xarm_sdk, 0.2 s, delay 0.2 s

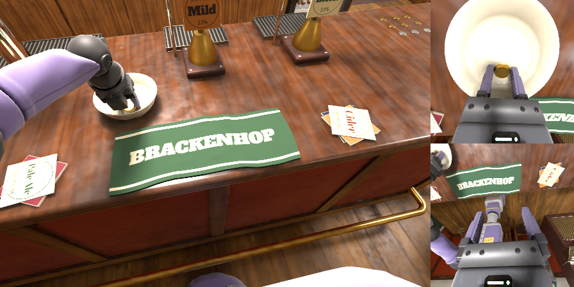R 428 -156 335, 0 0 -100, 0 -100 0, 68. L 529 110 23, 34 -4 -94, 0 -100 4, 31. Camera 104 -15 408, 56 -12 -82, -21 -98 0
right.set_servo_cartesian([427.6, -156.0, 335.2, 179.9, 0.1, 0.0])
right.set_gripper_position(850)
left.set_servo_cartesian([528.8, 110.0, 23.4, 177.4, -19.6, 0.8])
left.set_gripper_position(382)

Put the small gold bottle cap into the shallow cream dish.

right.set_servo_cartesian([427.5, -156.1, 335.2, 179.9, 0.0, 0.0])
left.set_servo_cartesian([529.2, 110.1, 23.1, 177.4, -19.6, 0.9])
left.set_gripper_position(569)
